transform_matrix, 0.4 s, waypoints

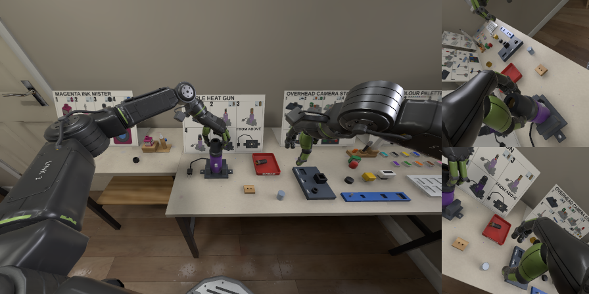R 471 -121 247, 0 0 -100, 98 21 0, 56, tips 15 11 124, 24 82 125, 7 82 125, -10 41 66, -21 39 59. L 540 145 169, 0 0 -100, -8 100 0, 38, tips 13 -19 124, 24 -73 125, 5 -72 125, -10 -42 56, -22 -41 51. Base. Camera 107 20 550, 73 18 -66, 23 -97 0
right matrix: -0.212 0.977 -0.002 0.471 0.977 0.212 0.000 -0.121 0.000 -0.002 -1.000 0.247; gripper: 0.056; thumb: 0.015 0.011 0.124; index: 0.024 0.082 0.125; middle: 0.007 0.082 0.125; ring: -0.010 0.041 0.066; little: -0.021 0.039 0.059
left matrix: -0.997 -0.075 0.002 0.540 -0.075 0.997 -0.005 0.145 -0.001 -0.005 -1.000 0.169; gripper: 0.038; thumb: 0.013 -0.019 0.124; index: 0.024 -0.073 0.125; middle: 0.005 -0.072 0.125; ring: -0.010 -0.042 0.056; little: -0.022 -0.041 0.051
base: 0.000 0.000 0.000

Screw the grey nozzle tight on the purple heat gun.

right gripper: 0.055; ring: -0.010 0.040 0.065; little: -0.022 0.039 0.060
left matrix: -0.906 -0.424 -0.003 0.539 -0.424 0.906 0.003 0.145 0.001 0.004 -1.000 0.169; gripper: 0.065; thumb: 0.015 -0.005 0.124; index: 0.023 -0.086 0.125; middle: 0.006 -0.085 0.125; ring: -0.010 -0.040 0.062; little: -0.022 -0.040 0.054
